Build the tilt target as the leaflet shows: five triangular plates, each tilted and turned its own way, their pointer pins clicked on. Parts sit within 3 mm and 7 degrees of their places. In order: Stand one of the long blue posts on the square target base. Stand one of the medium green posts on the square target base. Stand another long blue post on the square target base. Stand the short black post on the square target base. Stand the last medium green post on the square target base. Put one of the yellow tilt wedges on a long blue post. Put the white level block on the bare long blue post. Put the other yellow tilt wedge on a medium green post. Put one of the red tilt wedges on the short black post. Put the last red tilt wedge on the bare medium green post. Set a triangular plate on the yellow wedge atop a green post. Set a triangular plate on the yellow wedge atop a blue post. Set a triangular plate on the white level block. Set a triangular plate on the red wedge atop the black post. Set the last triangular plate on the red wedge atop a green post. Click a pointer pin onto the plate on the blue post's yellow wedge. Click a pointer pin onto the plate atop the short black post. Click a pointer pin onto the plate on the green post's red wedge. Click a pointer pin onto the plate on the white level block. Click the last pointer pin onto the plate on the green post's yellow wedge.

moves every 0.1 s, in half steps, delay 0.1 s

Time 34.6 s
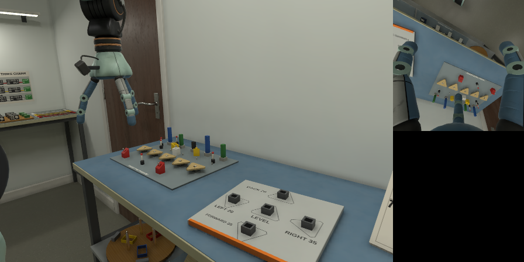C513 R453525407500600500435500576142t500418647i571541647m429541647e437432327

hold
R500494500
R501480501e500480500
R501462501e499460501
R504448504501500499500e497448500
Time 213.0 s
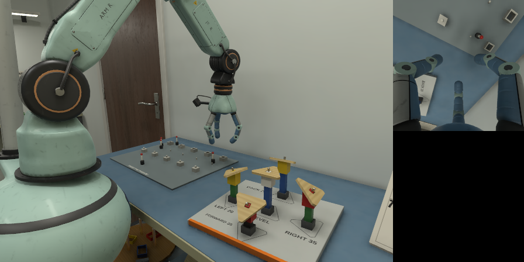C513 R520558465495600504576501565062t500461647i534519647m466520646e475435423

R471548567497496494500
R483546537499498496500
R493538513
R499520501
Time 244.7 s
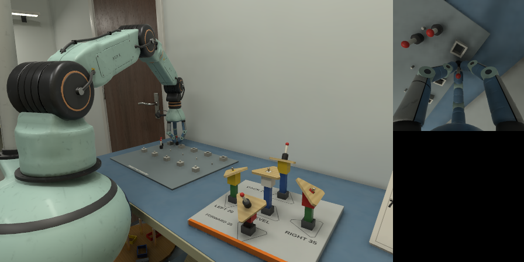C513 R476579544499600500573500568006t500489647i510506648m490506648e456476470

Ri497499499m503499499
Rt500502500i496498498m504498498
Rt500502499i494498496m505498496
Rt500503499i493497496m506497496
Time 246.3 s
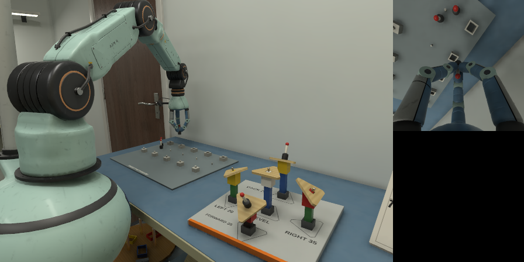C513 R482563533498600501573500568002t500490647i508504646m492504646e457461462

R552484402504498507500
R550486406504498507500
R552486405506498508500
R552486405506498508500
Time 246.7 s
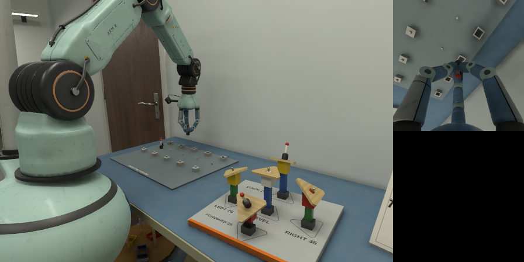C513 R493560512493600506572501570002t500490647i507504646m492504646e464447448

R555486402504498510500
R553486401503498508500
R550484401504498507500
R549484402506496508500
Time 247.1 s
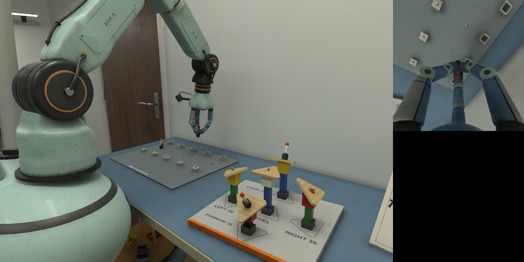C513 R504556491487599510571502571002t500490647i507504646m492504646e470439436

R548484404506496508500
R549486405506498508500
R550486404504498507500
R549486402504498507500
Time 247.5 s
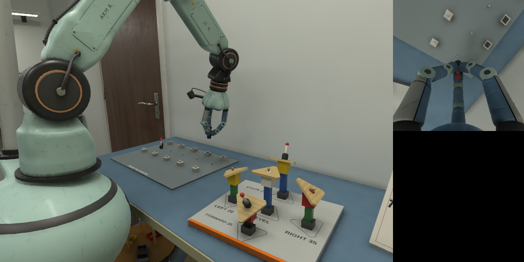C513 R514553470480597515569503572002t500490647i507504646m492504646e474434423

R549484402506498508500
R550486401506498508500
R550488401504498507500
R550488401504498507500
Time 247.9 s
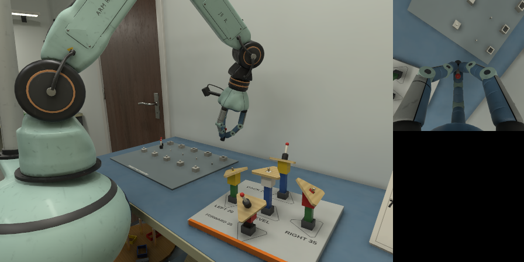C513 R525550449474595520568503574002t500490647i507504646m492504646e480433412

R549486402504498507500
R549484405506498508500
R550484404506496508500
R552486405504496507500
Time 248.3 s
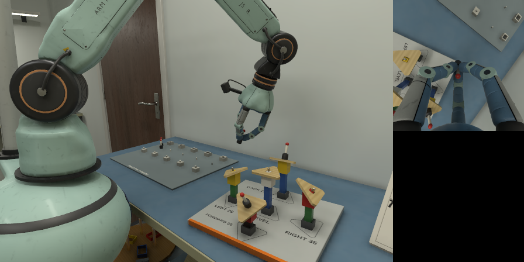C513 R535546427468592524566503575002t500490647i507504646m492504646e486435402

R550486406504498507500
R550486406507498507500
R550486406507498507500
R550486406506498508500
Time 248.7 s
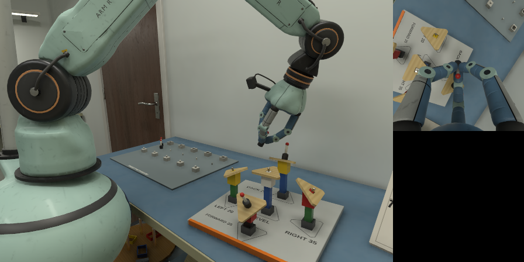C513 R546543407463589528565503576002t500490647i507504646m492504646e494440391

R549490405506498508500
R549496405506498506500
R548504404506498506500
R546516405506498506500
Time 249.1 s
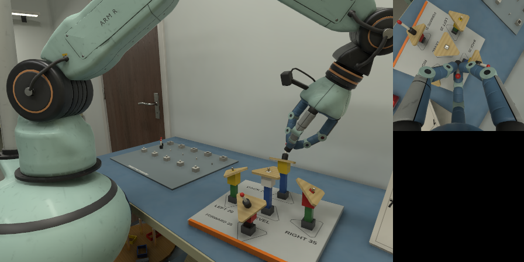C513 R556541386458585532563502577002t500490647i507504646m492504646e503450380

R541540419504500504500
R532558439501500504500
R517556466
R506546489
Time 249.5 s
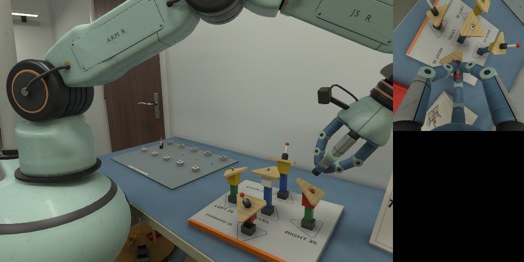C513 R564550370455582534563503578002t500490647i507504646m492504646e512467369

R500524500
hold
hold
R500506503500502497500
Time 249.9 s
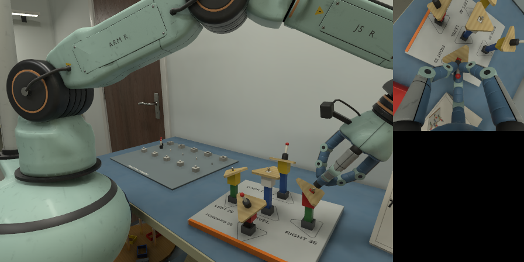C513 R564554369455583534563503578002t500490647i507504646m492504646e514471368

R501510504503502497500
R500506503503502497500
hold
hold
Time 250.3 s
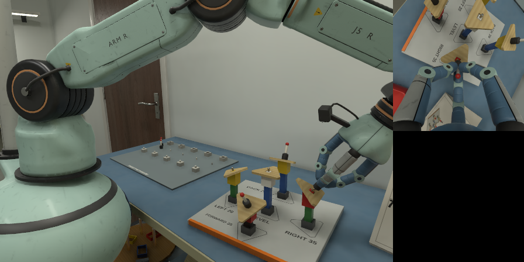C513 R564555370457583535564500577002t500490647i507504646m492504646e514471368

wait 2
R497502500
hold
R496504501
R497506503
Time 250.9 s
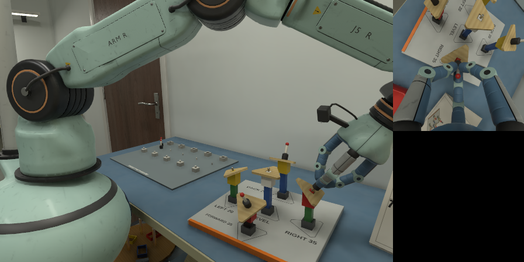C513 R564555370457583535564500577002t500490647i507504646m492504646e513470368

R499506501
R499504501
hold
hold
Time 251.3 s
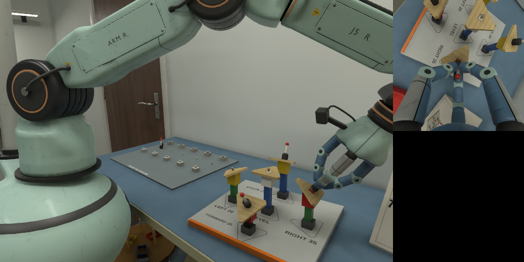C513 R563556370457583535564500577002t500490647i507504646m493504646e513470368

hold
R497504503497500497500
R492504506494500494500
R489506509494500492500
